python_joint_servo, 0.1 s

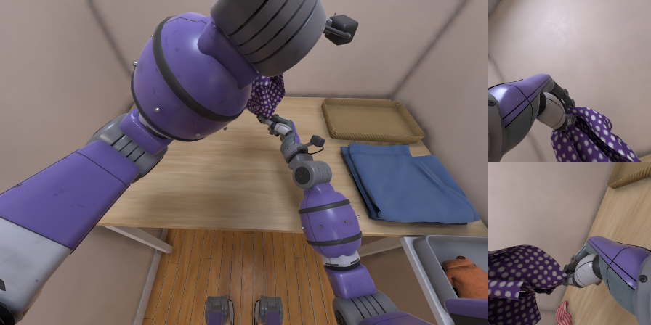R joints 26 6 -11 108 33 -22 85, 568 -56 974, 53 83 17, 83 -47 -29, 0, tips 14 40 126, 24 49 125, 7 52 126, -10 43 56. L joints 88 5 -52 121 -18 -104 47, 546 -20 1228, 76 5 -64, -64 -4 -77, 0, tips 14 -40 123, 24 -52 124, 6 -51 124, -10 -43 56. Torso joints 443. Base. Head 0 54. Camera 154 0 1316, 58 0 -81, 0 -100 0
right.servo_j([0.456, 0.113, -0.187, 1.879, 0.570, -0.388, 1.486])
right.gripper.move(0.000)
right.move_thumb(0.014, 0.040, 0.126)
right.move_index(0.024, 0.049, 0.125)
right.move_middle(0.007, 0.052, 0.126)
right.move_ring(-0.010, 0.043, 0.056)
left.servo_j([1.539, 0.094, -0.910, 2.109, -0.316, -1.819, 0.822])
left.gripper.move(0.000)
left.move_thumb(0.014, -0.040, 0.123)
left.move_index(0.024, -0.052, 0.124)
left.move_middle(0.006, -0.051, 0.124)
left.move_ring(-0.010, -0.043, 0.056)
torso.move(0.443)
base.move(0.000, 0.000, 0.000)
head.move(0.001, 0.951)

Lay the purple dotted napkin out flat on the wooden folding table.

right.servo_j([0.472, 0.213, -0.189, 1.918, 0.585, -0.381, 1.448])
right.move_thumb(0.017, 0.062, 0.118)
right.move_index(0.021, 0.039, 0.121)
right.move_middle(0.006, 0.042, 0.122)
right.move_ring(-0.010, 0.043, 0.055)
left.servo_j([1.510, 0.140, -0.891, 2.152, -0.293, -1.781, 0.818])
left.move_thumb(0.016, -0.050, 0.119)
left.move_index(0.023, -0.049, 0.122)
left.move_middle(0.005, -0.047, 0.122)
left.move_ring(-0.010, -0.042, 0.056)
